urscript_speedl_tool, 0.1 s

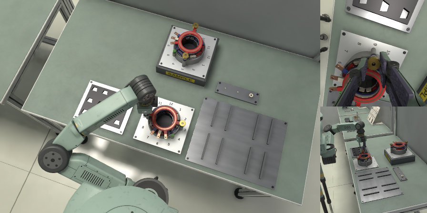R -59 1074 337, 0 100 0, 3 0 100, 24. Base. Camera 1193, 0 95 31, 100 0 0

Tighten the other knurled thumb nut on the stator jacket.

speedl(in_tool([0.000, 0.000, 0.000, 0.00, 0.00, 2.15]), a=5)
rq_move(216)
set_base([0.000, 0.000, 0.00])
